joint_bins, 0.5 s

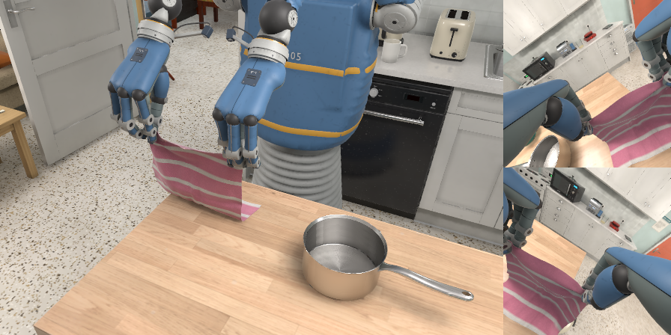R joints 153 -13 3 113 -124 2 137, 698 -168 208, 2 -1 -100, 100 0 2, 0, tips 25 67 197, 37 86 202, 6 82 199, -22 81 194. L joints 153 -20 9 108 6 -5 16, 699 79 208, 1 0 -100, -100 0 -1, 0, tips 26 -67 198, 36 -87 202, 8 -81 199, -22 -81 194. Torso joints 329. Camera 1427 462 737, -74 -36 -57, -43 90 1

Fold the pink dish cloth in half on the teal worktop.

96 154 147 115 93 83 140 0 128 128 128 128 128 128 128 128 128 128 128 128 101 117 116 117 132 158 131 0 128 128 128 128 128 128 128 128 128 128 128 128 128
